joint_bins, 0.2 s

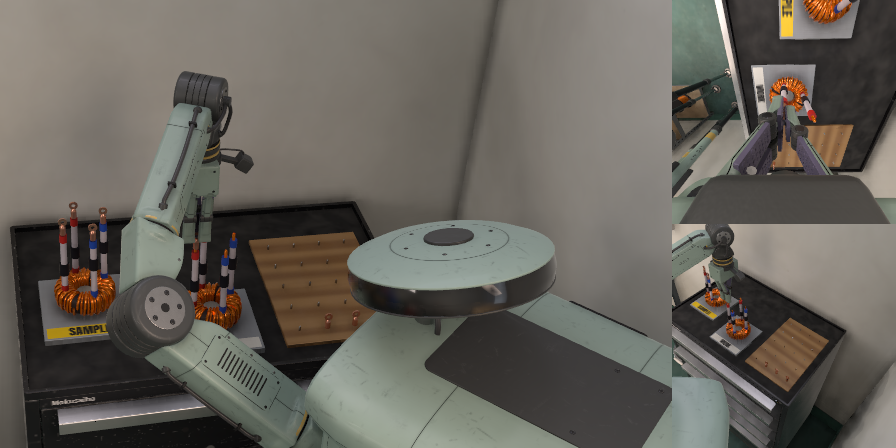R joints -34 123 64 85 -124 -114 -116, 642 -145 196, 0 0 -100, 75 -66 0, 1. Torso joints 618. Base. Camera -288 1022 1244, 41 -72 -56, -83 -56 10

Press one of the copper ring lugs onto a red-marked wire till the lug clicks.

127 127 128 130 129 129 127 0 128 128 128 128
